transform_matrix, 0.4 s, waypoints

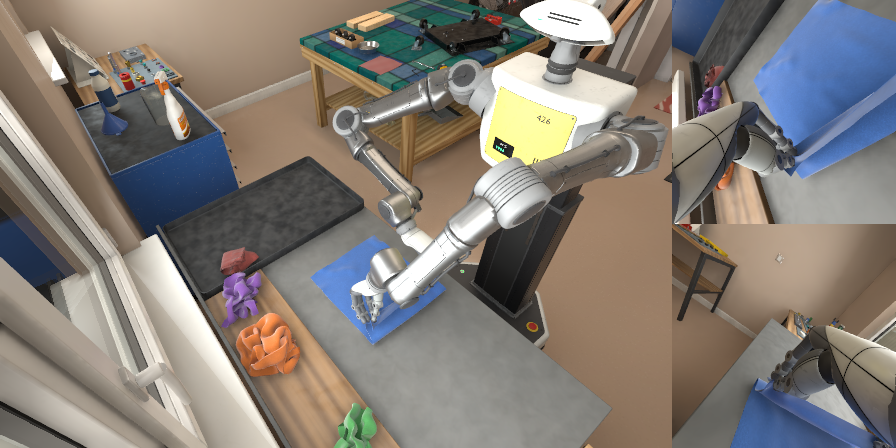R 407 -7 81, 0 35 -94, 0 94 35, 0, tips 17 43 135, 27 52 135, 6 54 135, -11 51 132. L 657 -5 79, 20 36 -91, -10 93 35, 0, tips 17 -42 135, 28 -53 135, 7 -55 136, -11 -51 131. Base. Camera 1027 448 1061, -37 -59 -72, -81 59 -7
right matrix: -1.000 0.002 0.001 0.407 0.002 0.937 0.350 -0.007 0.000 0.350 -0.937 0.081; gripper: 0.000; thumb: 0.017 0.043 0.135; index: 0.027 0.052 0.135; middle: 0.006 0.054 0.135; ring: -0.011 0.051 0.132
left matrix: -0.976 -0.096 0.195 0.657 -0.019 0.931 0.364 -0.005 -0.217 0.351 -0.911 0.079; gripper: 0.000; thumb: 0.017 -0.042 0.135; index: 0.028 -0.053 0.135; middle: 0.007 -0.055 0.136; ring: -0.011 -0.051 0.131
base: 0.000 0.000 0.000

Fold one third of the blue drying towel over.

right matrix: -1.000 0.002 0.000 0.407 0.002 0.903 0.431 -0.029 0.000 0.431 -0.903 0.053; thumb: 0.020 0.067 0.125; index: 0.022 0.040 0.130; middle: 0.006 0.047 0.132
left matrix: -0.966 -0.115 0.233 0.658 0.001 0.895 0.446 -0.025 -0.260 0.431 -0.864 0.052; thumb: 0.019 -0.065 0.125; index: 0.021 -0.039 0.130; middle: 0.006 -0.047 0.132; ring: -0.011 -0.052 0.131
